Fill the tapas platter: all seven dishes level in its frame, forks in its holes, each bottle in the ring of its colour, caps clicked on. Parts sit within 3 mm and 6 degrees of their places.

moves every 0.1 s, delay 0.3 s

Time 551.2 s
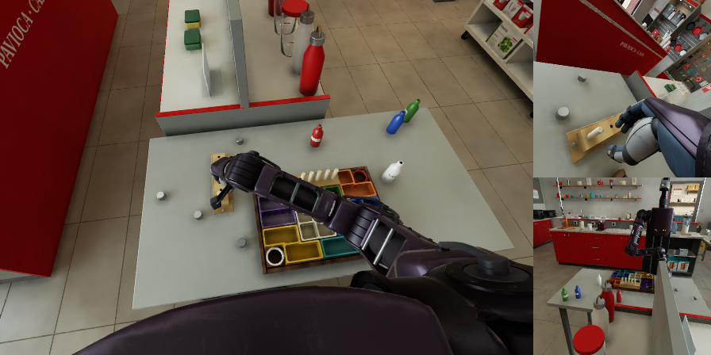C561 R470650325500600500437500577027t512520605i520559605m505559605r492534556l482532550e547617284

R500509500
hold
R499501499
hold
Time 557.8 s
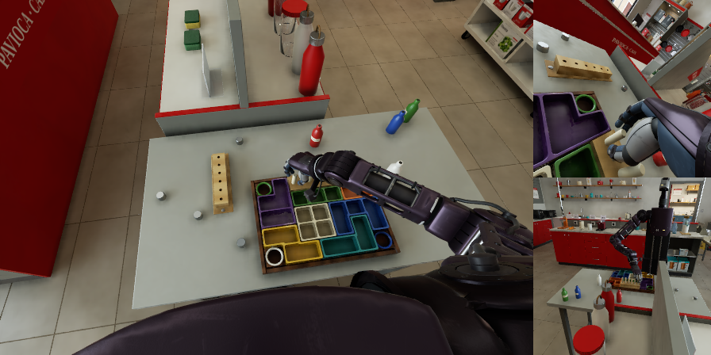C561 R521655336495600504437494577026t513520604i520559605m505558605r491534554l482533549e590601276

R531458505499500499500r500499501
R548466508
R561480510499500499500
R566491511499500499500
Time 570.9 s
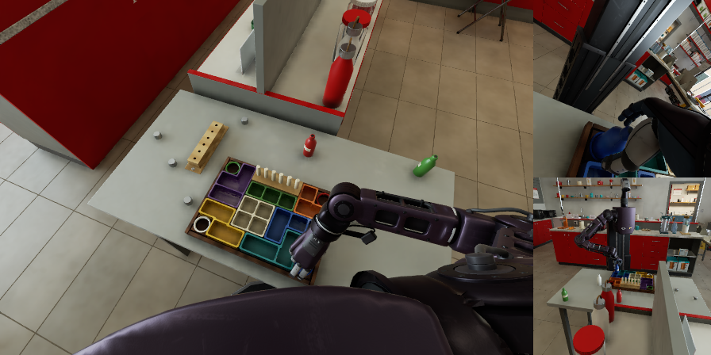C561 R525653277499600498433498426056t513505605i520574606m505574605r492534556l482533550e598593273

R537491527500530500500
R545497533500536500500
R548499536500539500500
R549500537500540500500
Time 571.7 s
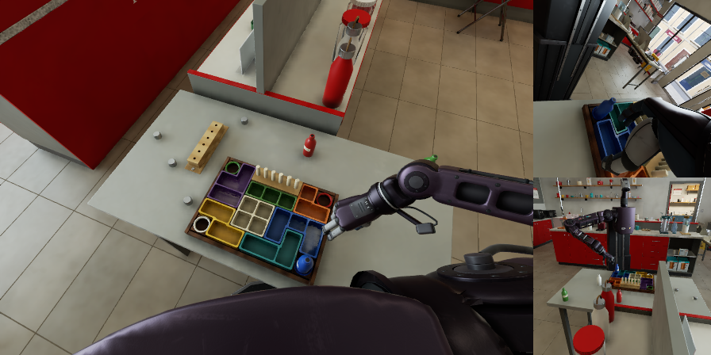C561 R547640294499600498402498480056t513505605i520574606m505574605r492534556l482533550e613564265

R548500536500539499500
R548500536500539499500
R548500536500539499500
R547500536500539500500
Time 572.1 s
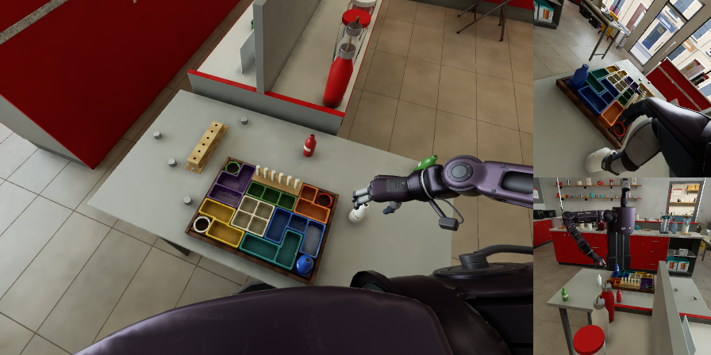C561 R567640308499600500405499533056t513505605i520574606m505574605r492534556l482533550e615552261

R545500535500538500500
R543500534500537499500
R541501532500535499500
R539501531500534499500
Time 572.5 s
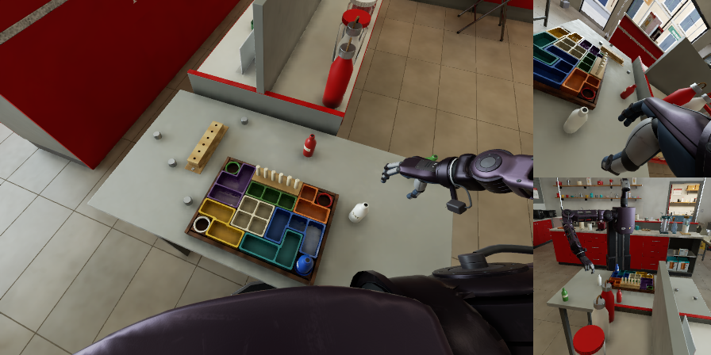C561 R588640324499600500439500579056t513505605i520574606m505574605r492534556l482533550e615550261

R541501532500535499500
R544500534500537499500
R545503534501537499500
R542509532501535499500
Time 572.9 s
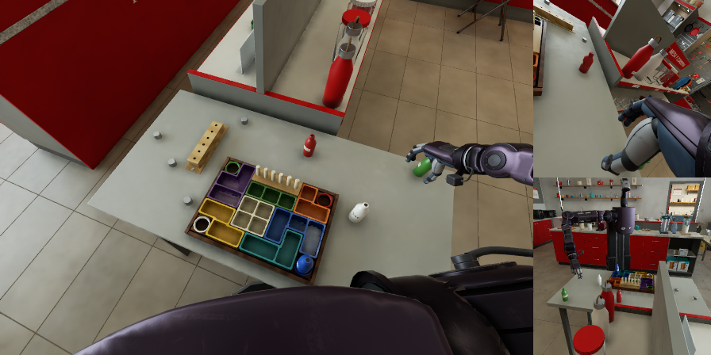C561 R605640336499600499481500598056t513505605i520574606m505574605r492534556l482533550e615556262

R531516525500527499500
R517518515499517499500
R506515507
hold
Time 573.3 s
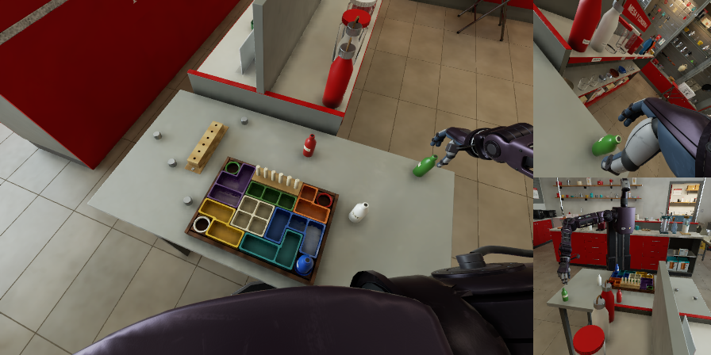C561 R620641347499600500523500597056t513505605i520574606m505574605r492534556l482533550e612566265

hold
R498500499
hold
hold
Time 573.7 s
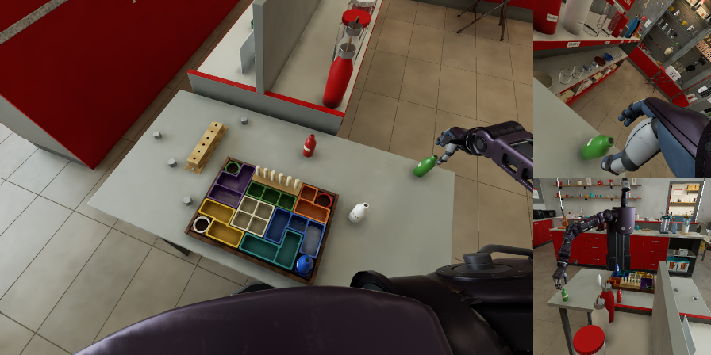C561 R625647351499600499537501593056t513505605i520574606m505574605r492534556l482533550e609575269

hold
hold
R498499500
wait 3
R499503500
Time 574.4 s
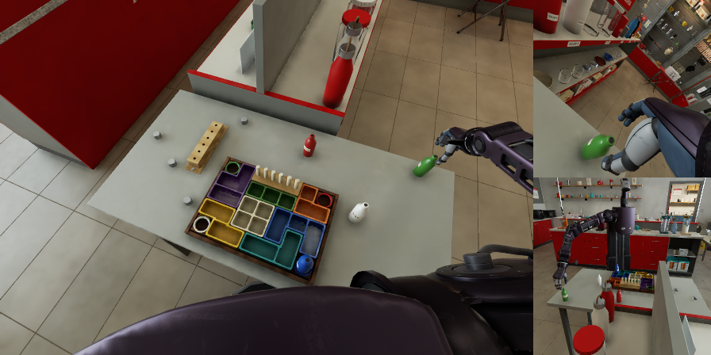C561 R625647352500600500537501593056t513505605i520574606m505574605r492534556l482533550e609575269

R499508499
R499516499501501500500
R499522499
R499526499
R499525500500500499500
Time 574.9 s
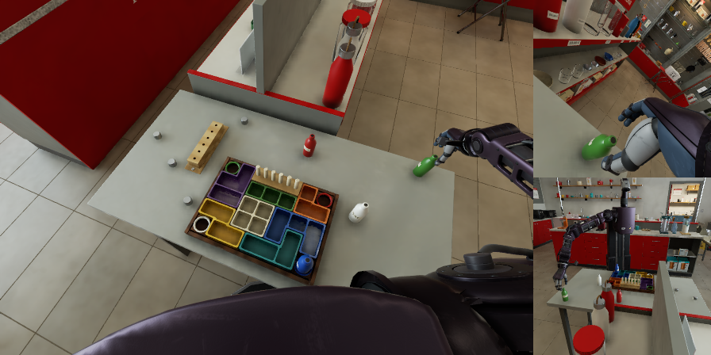C561 R625649352500600500537501593056t513505605i520574606m505574605r492534556l482533550e608576269

R499520499
R499513499
R499506499
hold
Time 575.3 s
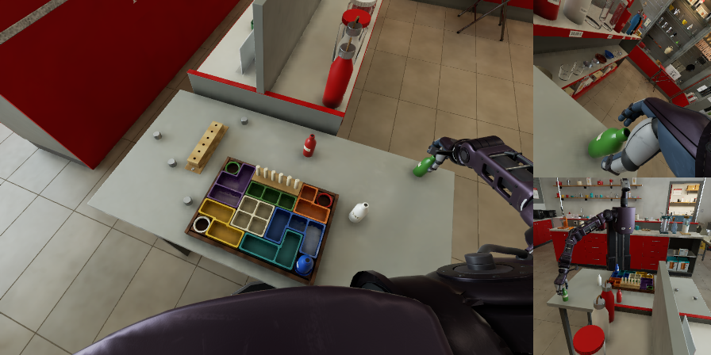C561 R625659352500600500538500593056t513505605i520574606m505574605r492534556l482533550e604584271

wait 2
Rt500504500i500496500m500495500
hold
Rt500504500i500496500m500495500
Rt500504500i500496500m500495500
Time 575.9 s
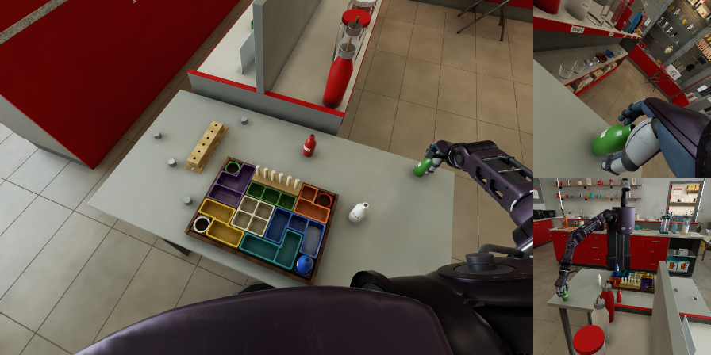C561 R625661352500600500538500593056t513505605i520574606m505574605r492534556l482533550e603585272

Rt500504500i500496500m500495500
Rt500504500i500495500m500495500
Rt500504500i500495500m500495500
Rt500504500i500495500m500495500
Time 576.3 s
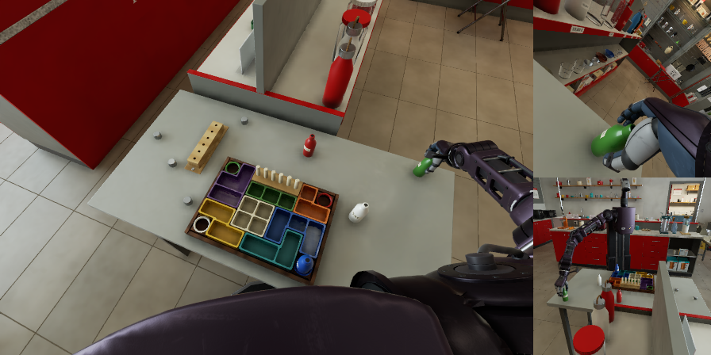C561 R625661352500600500538500593045t513510605i520568606m505567605r492534556l482533550e603585272

Rt500504500i500494500m500495500
Rt500504500i500494500m500495500
Rt499500500i500494500m500500499
Rt500505499i500497499m500497499
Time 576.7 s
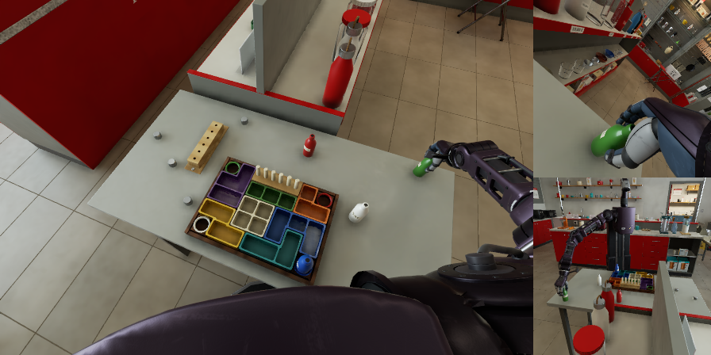C561 R625661351500600500538500593035t513515605i520562606m505561605r492534556l482533550e603585272

Rt501515497i499494498m500494498r500500498l500500498
Rt502520496i499493498m500492498l501500498
Rt502518496i499492498r500500497
Rt501518496i499491498m499491497l501500498
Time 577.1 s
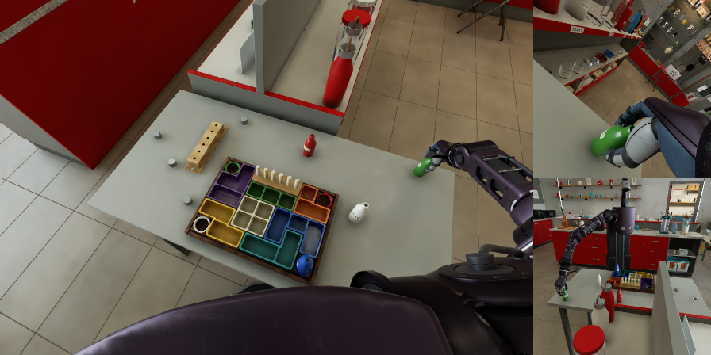C561 R625661352500600500538500593032t513515605i520559606m505559605r492534556l482533550e603585272

Rr500500498
Rr500500498l500500498
hold
R499497500t502517496r500500498l500500498
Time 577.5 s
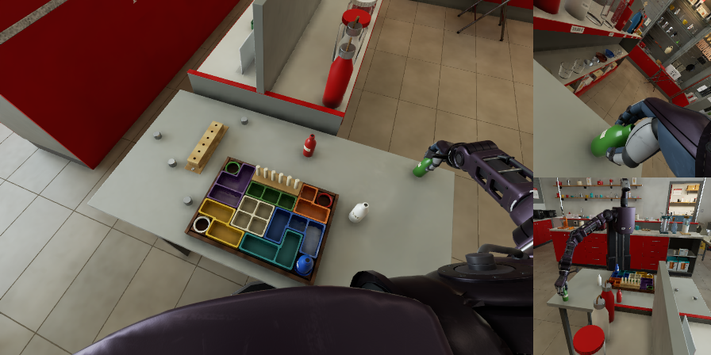C561 R625661351500600500538500593030t513517604i521559605m505559605r492534552l483533547e603585272

R497491500
R493481500500499500500i498491498r500500498l500501498
R478465499500495500500
R461451499500490500500t501519496i498490498m500490497r499501498
R442443499500485500500t501521494i499489497m500489496l500501499
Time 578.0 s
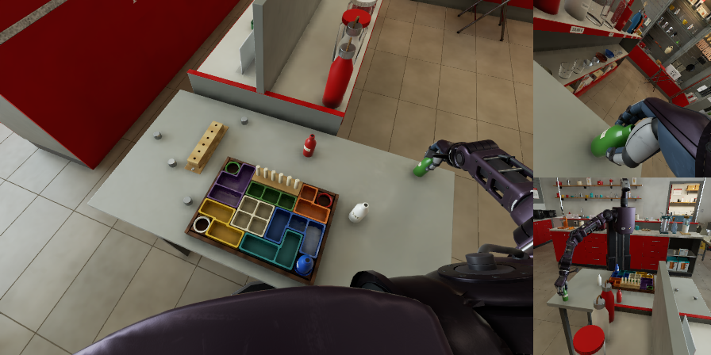C561 R625659352500600500538500593029t513517604i521559605m505559605r492534550l482533545e604583271

R429445499500481500500t502523494i499488497m500488496
R424459499500480500500t502525493i498487497r500501499l500501499
R422473499500479501500
R423488499499480501500r500501499
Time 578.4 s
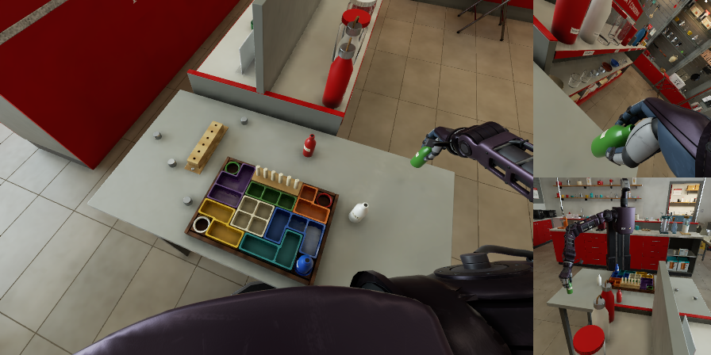C561 R609641352501600501524499597029t513517605i520558605m505558605r491535548l482534544e611571267

R423496500499480501500
R422499500500479500500
R423499500500479500500
R422499499500479500500
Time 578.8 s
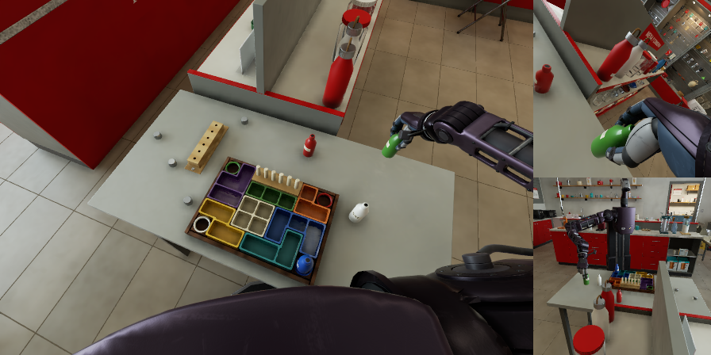C561 R584632352501600501501499600029t513517605i520558606m505558605r492536547l482535543e610571268

R423499500500480501500
R422499500500480501500
R424499500500480500500
R423499499500480500500
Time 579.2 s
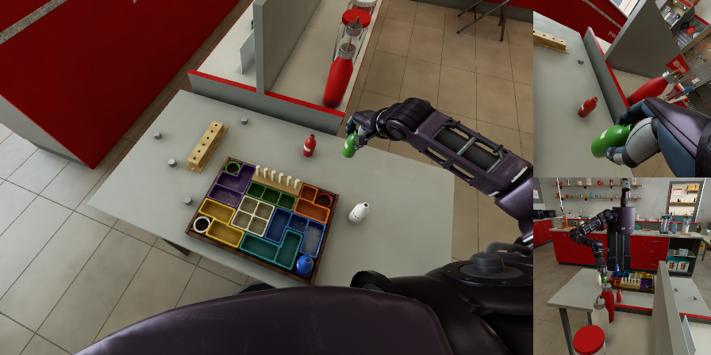C561 R551632351501600501471500596029t513517605i520558606m505558605r491536547l482535543e599586279

R424499499500480500500
R424499499500480501500e455511531
R425500499500480501500
R424506499500480500500
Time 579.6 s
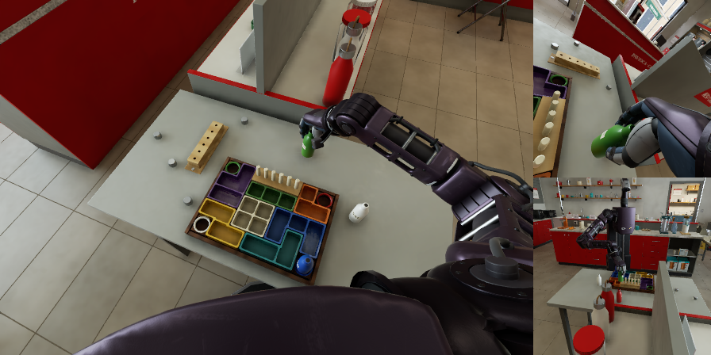C561 R526632352501600501450500586029t513517605i520558606m505558605r491536547l482535543e588594287

R425514499500481500500
R432528499500482500500
R443539499501485501500t501525493
R463537499501490501500
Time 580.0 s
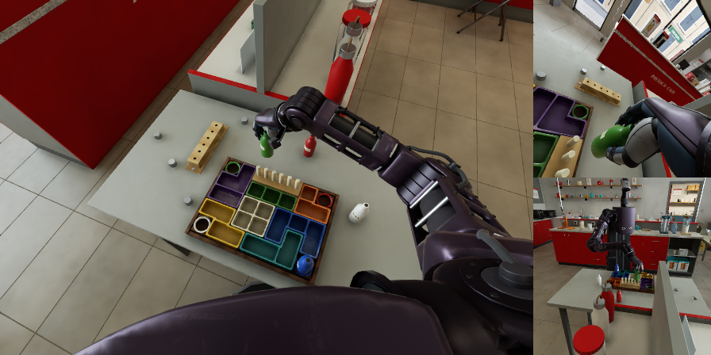C561 R493634351501600500426500567029t513517605i520558606m504558605r491536547l482535543e563598301

R482526498
R495512498
hold
R500500499
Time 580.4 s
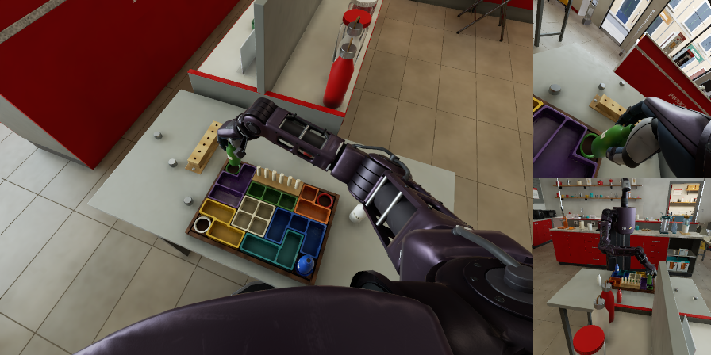C561 R475645351500600500416500554029t513517605i520558606m504558605r491536547l482535543e551601302

hold
hold
hold
hold
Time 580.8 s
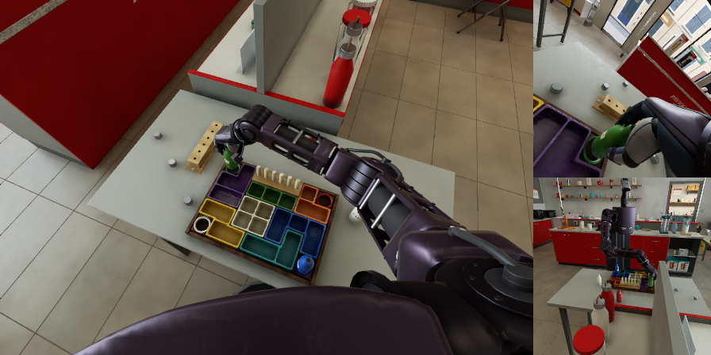C561 R474649351500600501415499553029t512517605i520558606m504558605r491536547l482535543e549602302

R500499498
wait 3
R500502499500499500500
R500506499
R499510499
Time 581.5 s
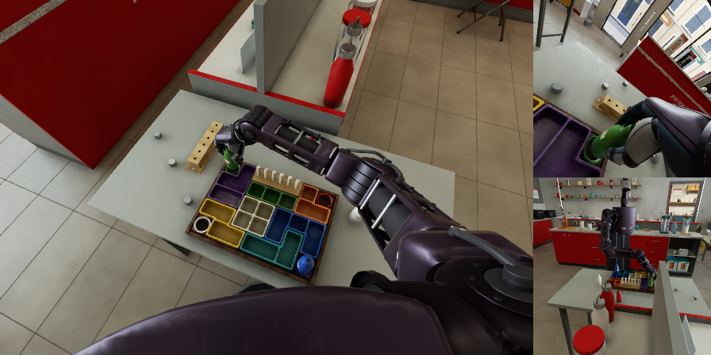C561 R474649351500600501415499553029t512517605i520558606m504558605r491536547l482535543e549602302

R498513498500500501500
R499515498
R500515499
R500511499
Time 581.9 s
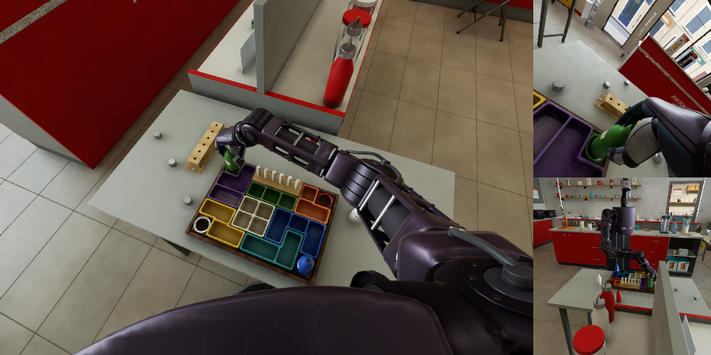C561 R474652351499600501415499553029t512517605i520558606m504558605r491536547l482535543e548603301

R499507499
R499504499
hold
hold
